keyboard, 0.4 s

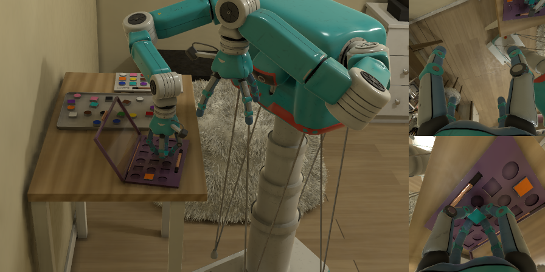R -64 871 1334, 0 100 0, -99 0 11, 23, tips 0 -18 123, 18 0 123, 0 18 123, -19 0 123. L 86 552 1045, 0 100 0, -54 0 84, 126, tips 0 73 123, 73 0 123, 0 -73 123, -73 0 123. Base. Camera 911, 3 52 85, 100 -6 0

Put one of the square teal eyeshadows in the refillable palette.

R> d4 f15 s41 q1 x14
